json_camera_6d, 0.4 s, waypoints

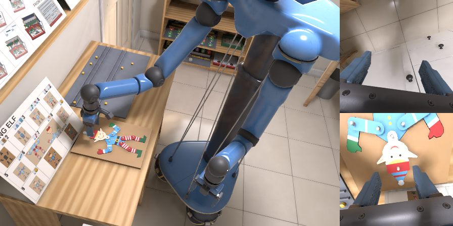R -351 69 1319, -14 66 74, -18 71 -68, 62. L 142 345 1200, -15 68 72, 77 54 -35, 94. Base. Camera 1120, 13 -66 -74
{"right": {"position": [-0.351, 0.069, 1.319], "rotation": [0.975, 0.221, -0.020, -0.176, 0.714, -0.678], "gripper": 0.062}, "left": {"position": [0.142, 0.345, 1.200], "rotation": [0.623, -0.499, 0.603, 0.768, 0.539, -0.346], "gripper": 0.094}, "base": [0.000, 0.000, 0.000]}

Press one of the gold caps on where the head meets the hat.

{"right": {"position": [-0.330, -0.043, 1.414], "rotation": [0.984, 0.164, 0.067, -0.074, 0.725, -0.685], "gripper": 0.025}, "left": {"position": [0.142, 0.345, 1.200], "rotation": [0.623, -0.499, 0.603, 0.768, 0.539, -0.347], "gripper": 0.094}, "base": [0.000, 0.000, 0.000]}
